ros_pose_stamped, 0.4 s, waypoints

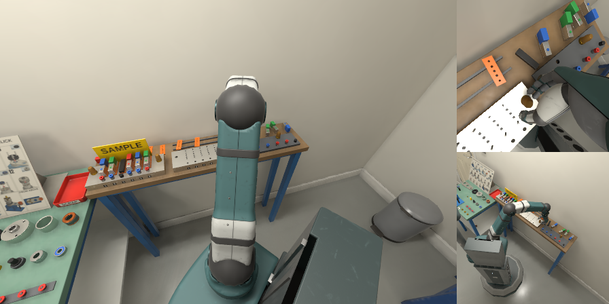R 358 -407 64, 27 54 -80, -36 -71 -60, 37, tips 15 21 124, 24 73 125, 7 73 125. Base. Head -53 44. Camera -11 107 600, 43 -57 -69, -80 -60 0
pose: {position: {x: 0.3582, y: -0.4068, z: 0.0644}, orientation: {x: -0.922, y: 0.222, z: -0.072, w: 0.310}}
gripper: {position: 0.0371}
thumb: {thumb_x: 0.0151, thumb_y: 0.0207, thumb_z: 0.1242}
index: {index_x: 0.0240, index_y: 0.0727, index_z: 0.1252}
middle: {middle_x: 0.0067, middle_y: 0.0730, middle_z: 0.1254}
base: {forward: 0.0000, left: 0.0000, turn_left: 0.000}
head: {pan: -0.924, tilt: 0.768}

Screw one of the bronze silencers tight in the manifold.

pose: {position: {x: 0.3608, y: -0.4066, z: 0.0644}, orientation: {x: -0.920, y: -0.229, z: 0.076, w: 0.308}}
gripper: {position: 0.0373}
thumb: {thumb_x: 0.0151, thumb_y: 0.0205, thumb_z: 0.1242}
index: {index_x: 0.0239, index_y: 0.0732, index_z: 0.1252}
middle: {middle_x: 0.0068, middle_y: 0.0729, middle_z: 0.1254}
